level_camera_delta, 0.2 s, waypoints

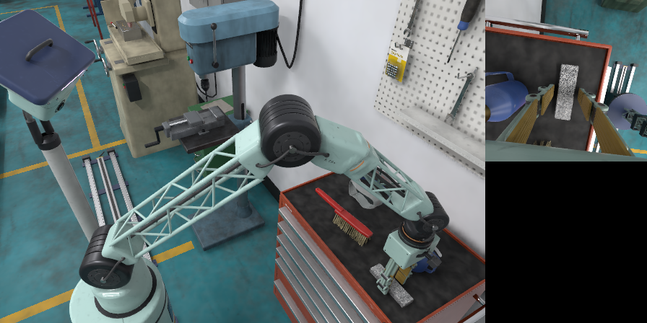R 468 1033 598, 0 100 0, -89 0 -45, 66. Base. Camera 1405, -2 65 76, 100 2 0

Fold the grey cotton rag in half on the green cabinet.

R500497500 B500500500
